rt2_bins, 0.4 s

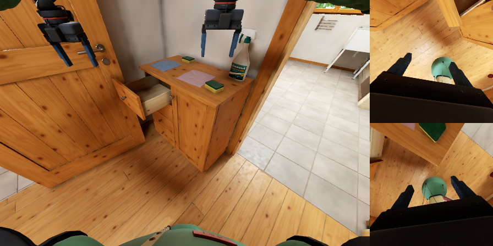R 654 -108 1090, 1 -1 -100, -4 -100 1, 94. L 639 412 1056, 3 -1 -100, -3 -100 1, 95. Camera 139 4 1221, 72 1 -69, 2 -100 0

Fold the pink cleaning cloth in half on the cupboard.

0 201 141 103 126 118 101 74 174 77 110 122 110 103 67
